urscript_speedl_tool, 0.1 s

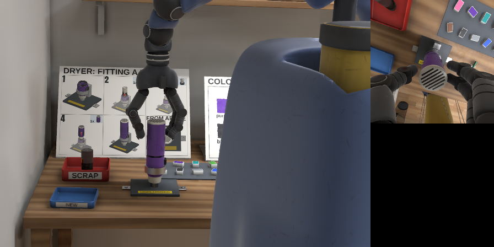R -61 418 1588, 0 100 0, 94 0 35, 60, tips 0 -42 177, 15 40 178, -15 40 178. Camera 584, 1 24 97, 100 -4 0

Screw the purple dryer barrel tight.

speedl(in_tool([0.005, -0.002, -0.001, -0.05, 0.01, -1.25]), a=5)
rq_move(176)
set_thumb([0.000, 0.080, 0.000])
set_index([0.000, -0.080, 0.000])
set_middle([0.000, -0.080, 0.000])
